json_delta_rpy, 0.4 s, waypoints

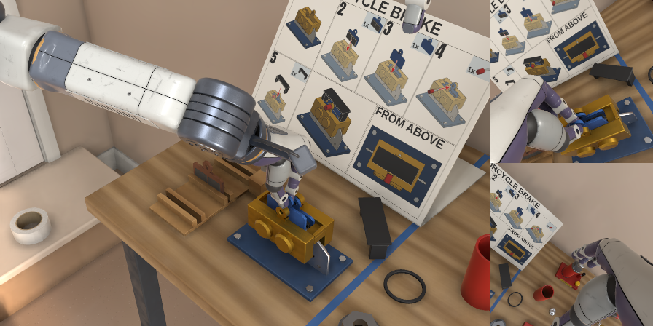R 622 -66 1319, 0 0 -100, 100 0 0, 96, tips 15 -12 123, 21 106 124, 4 106 125, -13 107 122, -28 104 102. L 600 93 985, 4 -3 -100, -100 -8 -4, 0, tips 16 -39 124, 17 -50 125, 6 -45 63, -10 -43 56, -22 -42 51. Camera 131 -275 1554, 55 52 -65, 68 -74 -2

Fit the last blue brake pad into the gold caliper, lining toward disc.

{"right": {"position": {"x": -0.1, "y": 0.1, "z": 0.4}}, "left": {"position": {"x": -0.7, "y": -0.4, "z": 2.9}, "grip": 0.15, "thumb": {"thumb_x": -0.2, "thumb_y": 14.8, "thumb_z": -0.2}, "index": {"index_x": -2.4, "index_y": -18.2, "index_z": -0.9}, "middle": {"middle_x": 0.0, "middle_y": 1.0, "middle_z": 5.0}, "ring": {"ring_x": 0.0, "ring_y": 3.0, "ring_z": 3.0}, "little": {"little_x": 0.0, "little_y": 1.0, "little_z": 2.0}}}
